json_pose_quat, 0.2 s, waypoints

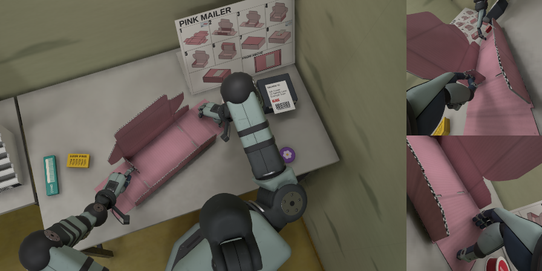R 443 -308 814, 0 2 -100, 96 27 1, 65, tips 8 1 104, 17 80 105, 3 77 104, -11 80 102. L 461 66 826, 12 -20 -97, -52 82 -23, 0, tips 27 -66 79, 25 -92 102, 5 -34 53, -8 -32 49. Base. Camera 75 55 2143, 24 -22 -95, -66 -75 0
{"right": {"position": [0.443, -0.308, 0.814], "rotation": [0.006, -0.602, -0.798, -0.009], "gripper": 0.065, "thumb": [0.008, 0.001, 0.104], "index": [0.017, 0.080, 0.105], "middle": [0.003, 0.077, 0.104], "ring": [-0.011, 0.080, 0.102]}, "left": {"position": [0.461, 0.066, 0.826], "rotation": [0.032, -0.277, 0.954, -0.112], "gripper": 0.000, "thumb": [0.027, -0.066, 0.079], "index": [0.025, -0.092, 0.102], "middle": [0.005, -0.034, 0.053], "ring": [-0.008, -0.032, 0.049]}, "base": [0.000, 0.000, 0.000]}

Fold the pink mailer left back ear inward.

{"right": {"position": [0.439, -0.308, 0.803], "rotation": [0.009, -0.603, -0.798, -0.011], "gripper": 0.067, "thumb": [0.013, 0.000, 0.105], "middle": [0.003, 0.079, 0.105], "ring": [-0.010, 0.079, 0.102]}, "left": {"position": [0.461, 0.048, 0.828], "rotation": [0.031, -0.320, 0.942, -0.095], "thumb": [0.027, -0.066, 0.080], "index": [0.025, -0.093, 0.102], "middle": [0.005, -0.033, 0.054]}}
